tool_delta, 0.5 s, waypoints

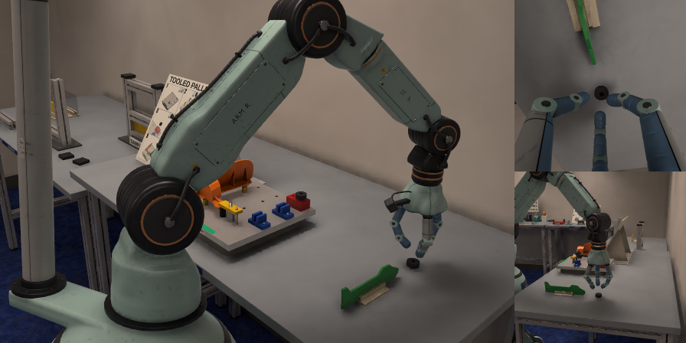R 342 556 947, -1 100 0, 2 0 100, 27, tips 0 -26 145, 17 10 144, -16 9 144. Base. Camera 612, 0 38 92, 100 -1 0

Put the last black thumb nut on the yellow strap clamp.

R500500501500500500515t500497502i508505503m491505503 B500500500
